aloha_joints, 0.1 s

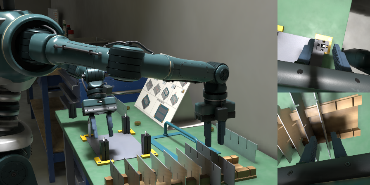R joints 79 64 -91 71 -91 78 -74, 494 -486 112, 0 0 -100, 99 -16 0, 32. L joints 62 -3 -92 101 -120 67 4, 256 -198 95, -8 -46 -88, -99 16 0, 41. Torso joints 484. Base. Camera -229 -1357 529, 46 86 -23, 88 -48 -3
[1.074, -0.047, -1.597, 1.761, -2.086, 1.171, 0.062, 0.37, 1.381, 1.125, -1.582, 1.240, -1.591, 1.368, -1.292, 0.29, 0.484, 0.000, 0.000, 0.000]

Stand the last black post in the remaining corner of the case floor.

[1.110, 0.027, -1.565, 1.862, -2.049, 1.234, 0.115, 0.42, 1.381, 1.125, -1.582, 1.241, -1.591, 1.368, -1.291, 0.29, 0.484, 0.000, 0.000, 0.000]
